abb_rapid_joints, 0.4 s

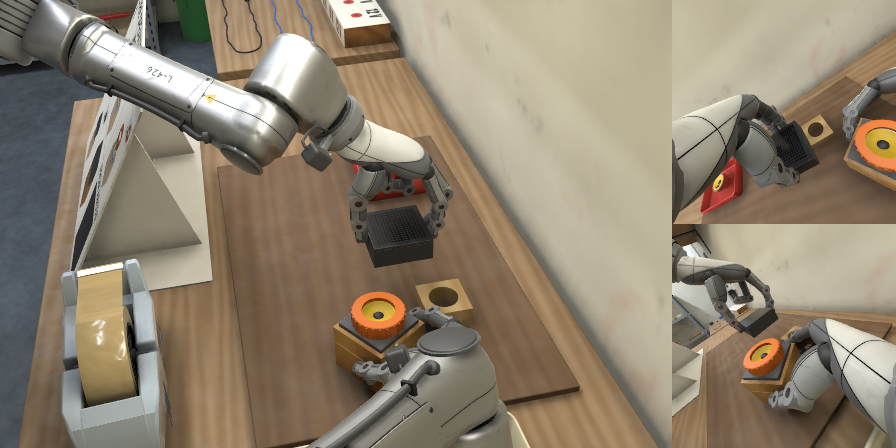R joints 26 3 -28 56 85 -43 -12, 574 108 48, -36 79 -50, 91 41 0, 66, tips 12 10 134, 25 92 135, 7 92 136, -11 93 131. L joints 27 41 -55 95 16 -54 55, 638 224 111, 0 0 -100, -99 14 0, 65, tips 12 -9 134, 26 -91 135, 7 -91 135, -11 -45 63. Torso joints 942. Base. Camera 341 -430 668, 25 75 -61, 93 -35 -5
T_ROB_R: MoveAbsJ [26.5,2.6,-28.0,56.3,84.6,-43.2,-12.4], vmax, fine, tool0;
T_ROB_R: g_MoveTo 65.6;
T_ROB_R: Set_thumb [12.0,10.1,133.7];
T_ROB_R: Set_index [25.4,91.5,135.3];
T_ROB_R: Set_middle [6.9,92.3,135.6];
T_ROB_R: Set_ring [-10.6,92.7,131.5];
T_ROB_L: MoveAbsJ [27.4,41.0,-55.4,94.6,16.2,-53.5,55.5], vmax, fine, tool0;
T_ROB_L: g_MoveTo 65.4;
T_ROB_L: Set_thumb [11.8,-9.3,134.1];
T_ROB_L: Set_index [26.1,-90.7,135.4];
T_ROB_L: Set_middle [7.1,-91.1,135.1];
T_ROB_L: Set_ring [-11.2,-44.6,63.4];
Set_torso [941.6];
Set_base [0.0,0.0,0.0];

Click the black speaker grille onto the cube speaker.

T_ROB_R: MoveAbsJ [26.4,2.5,-28.0,56.3,84.6,-43.2,-12.6], vmax, fine, tool0;
T_ROB_R: g_MoveTo 50.7;
T_ROB_R: Set_thumb [15.0,52.1,123.8];
T_ROB_R: Set_index [23.6,65.7,131.3];
T_ROB_R: Set_middle [5.8,78.2,133.4];
T_ROB_R: Set_ring [-10.2,86.4,130.5];
T_ROB_L: MoveAbsJ [24.0,26.2,-53.1,101.7,-1.6,-85.7,78.4], vmax, fine, tool0;
T_ROB_L: g_MoveTo 50.5;
T_ROB_L: Set_thumb [13.8,-43.1,128.0];
T_ROB_L: Set_index [24.2,-71.7,133.4];
T_ROB_L: Set_middle [6.1,-74.1,132.1];
T_ROB_L: Set_ring [-11.2,-47.2,60.4];
Set_base [-0.1,-0.1,0.0];
